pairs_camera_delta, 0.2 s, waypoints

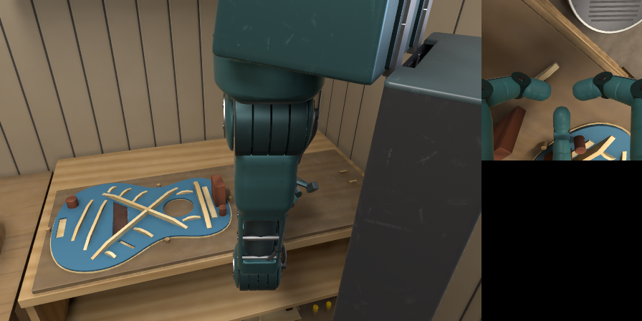R 90 137 925, -1 85 52, -90 22 -37, 25, tips 0 -21 136, 19 11 136, -18 10 136. Base. Camera 665, 0 -85 -52

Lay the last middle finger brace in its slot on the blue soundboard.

position x=+6 y=+5 z=+2 rotation rx=-0.2 ry=+0.7 rz=-0.1 grip=+1 thumb thumb_x=+0 thumb_y=+0 thumb_z=+0 index index_x=+0 index_y=+0 index_z=+0 middle middle_x=+0 middle_y=+0 middle_z=+0 | base forward=+0 left=+0 turn_left=+0.0
